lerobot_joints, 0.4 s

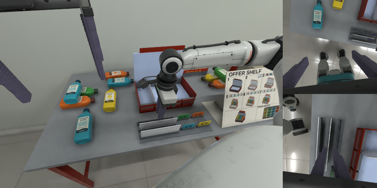R joints 105 65 -109 125 92 -82 -9, 368 -271 133, 1 0 -100, 92 -38 1, 20. L joints 126 10 -85 82 125 -105 78, 372 0 412, 0 0 -100, 0 -100 0, 128. Torso joints 353. Base. Head -30 43. Camera 141 -41 548, 63 -37 -68, -50 -87 0
{"right_j1.pos": 105.2, "right_j2.pos": 65.2, "right_j3.pos": -108.7, "right_j4.pos": 124.9, "right_j5.pos": 91.9, "right_j6.pos": -82.1, "right_j7.pos": -8.9, "right_grip.pos": 16, "left_j1.pos": 126.3, "left_j2.pos": 10.2, "left_j3.pos": -84.7, "left_j4.pos": 82.0, "left_j5.pos": 124.8, "left_j6.pos": -105.0, "left_j7.pos": 78.1, "left_grip.pos": 100, "t1.pos": 353.5, "forward.pos": 0.0, "left.pos": 0.0, "turn_left.pos": 0.0, "pan.pos": -30.0, "tilt.pos": 43.1}

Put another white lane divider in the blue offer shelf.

{"right_j1.pos": 97.8, "right_j2.pos": 63.7, "right_j3.pos": -113.5, "right_j4.pos": 123.9, "right_j5.pos": 83.5, "right_j6.pos": -74.1, "right_j7.pos": -9.1, "right_grip.pos": 16, "left_j1.pos": 126.1, "left_j2.pos": 10.4, "left_j3.pos": -84.9, "left_j4.pos": 82.5, "left_j5.pos": 124.7, "left_j6.pos": -104.6, "left_j7.pos": 78.3, "left_grip.pos": 100, "t1.pos": 356.8, "forward.pos": 0.0, "left.pos": 0.0, "turn_left.pos": 0.0, "pan.pos": -30.1, "tilt.pos": 43.1}
